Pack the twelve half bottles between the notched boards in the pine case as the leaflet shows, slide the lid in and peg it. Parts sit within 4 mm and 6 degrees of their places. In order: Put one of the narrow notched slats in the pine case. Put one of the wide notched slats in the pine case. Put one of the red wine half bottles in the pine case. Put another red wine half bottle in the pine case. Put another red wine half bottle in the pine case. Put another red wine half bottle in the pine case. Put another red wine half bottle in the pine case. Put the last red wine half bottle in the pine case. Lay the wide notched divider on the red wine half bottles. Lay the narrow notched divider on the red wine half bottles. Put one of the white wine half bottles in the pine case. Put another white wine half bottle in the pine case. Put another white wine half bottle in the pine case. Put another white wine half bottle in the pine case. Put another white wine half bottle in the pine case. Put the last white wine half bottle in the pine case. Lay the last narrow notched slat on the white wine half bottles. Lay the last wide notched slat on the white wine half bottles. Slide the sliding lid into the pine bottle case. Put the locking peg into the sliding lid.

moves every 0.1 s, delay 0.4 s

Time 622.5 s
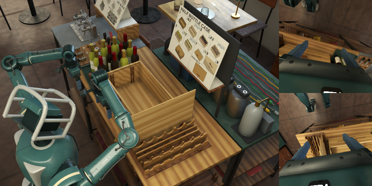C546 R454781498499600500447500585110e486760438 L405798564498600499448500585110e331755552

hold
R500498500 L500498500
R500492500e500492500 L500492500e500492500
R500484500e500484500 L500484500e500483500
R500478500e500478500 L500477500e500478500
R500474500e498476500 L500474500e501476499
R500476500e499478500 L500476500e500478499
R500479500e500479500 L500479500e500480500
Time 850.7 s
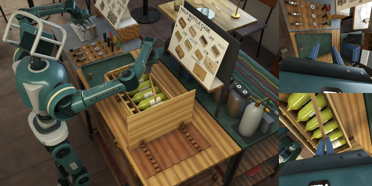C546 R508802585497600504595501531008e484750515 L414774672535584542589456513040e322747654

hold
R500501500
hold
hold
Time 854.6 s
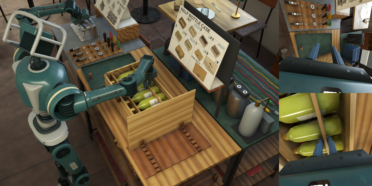C546 R509835590500600501587499550023e483765522 L414774672535584542589456513040e322747654

R501491500
R501482497e502487496
R501470491499500501500
R503460481
R504456469500499501500
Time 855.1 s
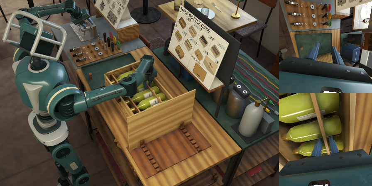C546 R509835590500600501587499550025e483765522 L414774672535584542589456513040e322747654

R507455459
R508455452
R509456448
R510458447499500501500
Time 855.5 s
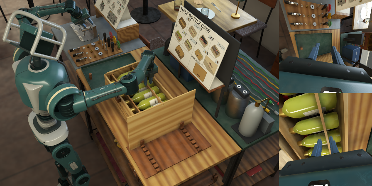C546 R510820584500600501587500550025e486755512 L414774672535584542589456513040e322747654

R509460446
R508462445e494486454
R506464446500500500500
R505466450
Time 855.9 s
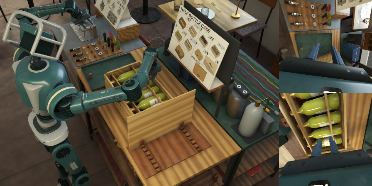C546 R513803566499600501586500550025e488748496 L414774672535584542589456513040e322747654

R504472457
R502480469499500500500
R501488482
R501495493
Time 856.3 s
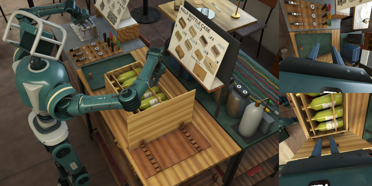C546 R516784539499600501586500550025e485742471 L414774672535584542589456513040e322747654

hold
hold
hold
B500499500
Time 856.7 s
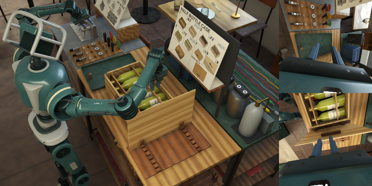C546 R517777528500600501587500550025e483741465 L414774672535584542589456513040e322747654

B498496500
B496492500
B494488500
R500500498 B492483500
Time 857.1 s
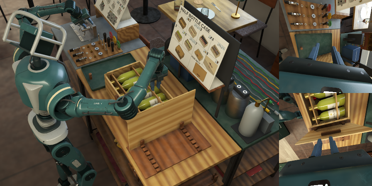C546 R517777528499600501586500550025e483741465 L414774672535584542589456513040e322747654

B490479500
B489476500
B487473500
B486470500
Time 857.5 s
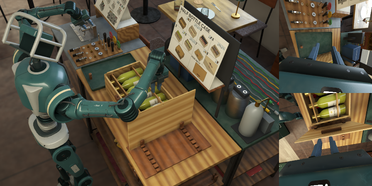C546 R518777524499600500587500550025e483741462 L415774668535584542589456513040e323747650

B485468500
B484466500
B482464500
B482463500
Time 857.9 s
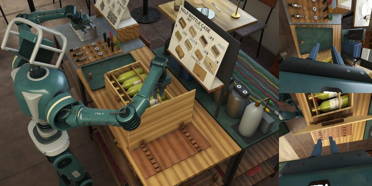C546 R521777510499600500587500550025e486741447 L418774654535584542589456513040e326747635

B482463500
B482463500
B483463500
B483464500
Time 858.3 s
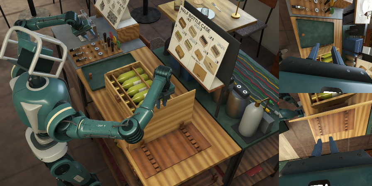C546 R524777492499600501587500550025e490741430 L421774637535584542589456513040e329747618

B483465500
B484467500
B486469500
B487472500
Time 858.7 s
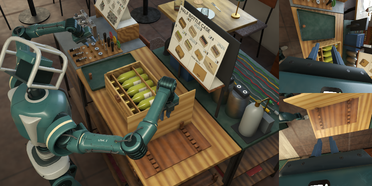C546 R527777477499600501587500550025e492741417 L424774621535584542589456513040e332747605

B488475500
B490479500
B492483500
B493486500
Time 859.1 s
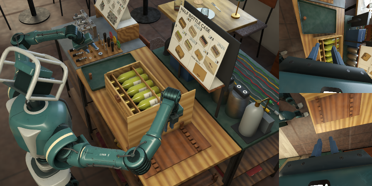C546 R530777461499600501587500550025e495741401 L427774606535584542589456513040e335747589

B495490500
B497494500
hold
hold
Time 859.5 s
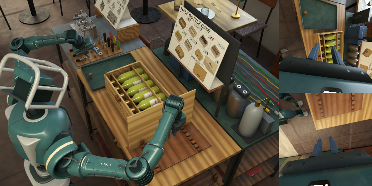C546 R532777452499600501587500550025e497741390 L429774596535584542589456513040e337747579

L508502496499503498500
L518506490498506494500
L532513481497510489500
L544520474495513485500
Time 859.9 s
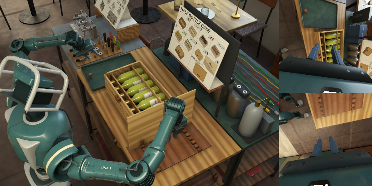C546 R533777449499600501587500550025e498741387 L429774594535584542589456513040e337747575

L553523468494514481500
L558524464493514479500e517508506
L559524463492514477500e523509506
L558524463492514476500
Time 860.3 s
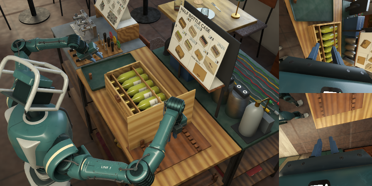C546 R533777449499600501587500550025e498741387 L439778588549580534584447505040e339748576

L556523463492514476500
L554522462493514477500
L553523460493516477500
L552524459493518477500
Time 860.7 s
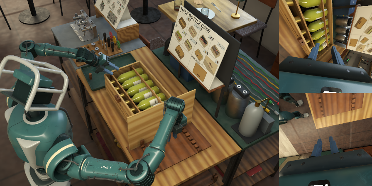C546 R533777449499600501587500550025e498741387 L464789573577563514564423497040e347751579

L549524459493520479500
L546523460494522481500
L543520462495524483500
L538516467496523487500
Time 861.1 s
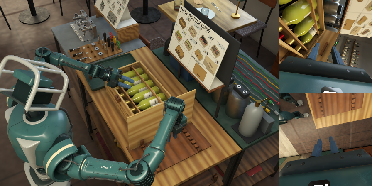C546 R533777449499600501587500550025e498741387 L488799556593533488533406495040e363765580

L530510473497517492500
L522505480499511496500
L514502488500505498500
L509501494
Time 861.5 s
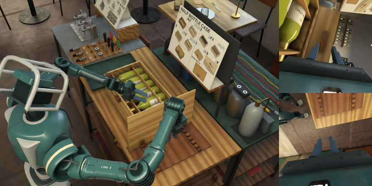C546 R533777449499600501587500550025e498741387 L507809540589506455505400497040e387778574

L504500498
hold
hold
hold
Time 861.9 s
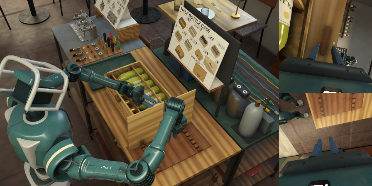C546 R533777449499600501587500550025e498741387 L516811532582500442499400499040e404781564

hold
hold
L500502500
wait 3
L503500498
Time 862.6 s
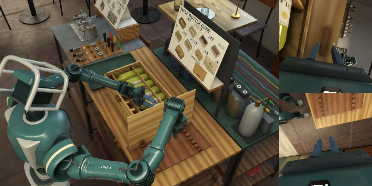C546 R533777449499600501587500550025e498741387 L516811532582500442499400499040e404781564

L506501496
L510501493
L514501490
L515501488499500500500
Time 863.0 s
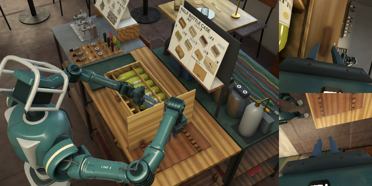C546 R533777449499600501587500550025e498741387 L516812532582500443499400499040e404781564

L514501490
L510500493
L506500496
hold
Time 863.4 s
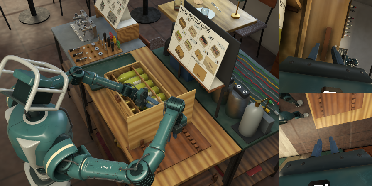C546 R533777449499600501587500550025e498741387 L521812528582500442499400499040e408782560

L500501500500500500469
hold
L500500500
hold
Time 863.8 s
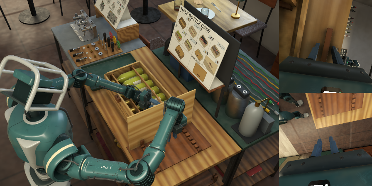C546 R533777449499600501587500550025e498741387 L525812525582500442499400500040e413783556

hold
hold
L500502500
L500501500
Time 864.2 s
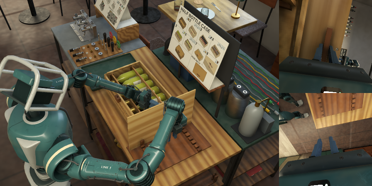C546 R533777449499600501587500550025e498741387 L525812525582499442499400500018e413783556

L501499499
L502494497
L502487496
L502476497
L500468498
L498462498e496476510
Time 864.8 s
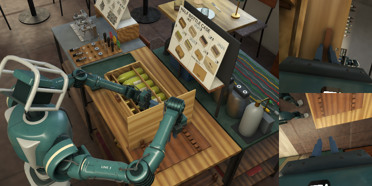C546 R533777449499600501587500550025e498741387 L525812525582500442499400499017e413783556

L495458498499502498500e494473510
L488452496499504498500
L481449493499506498500
L473447492501508497500
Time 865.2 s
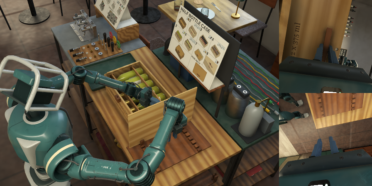C546 R533777449499600501587500550025e498741387 L526803524582500443500400499017e412778558

L466448493504510495500
L459453494509512494500e473460513
L454461496514513493500e470459510
L451473499517514492500e469465508
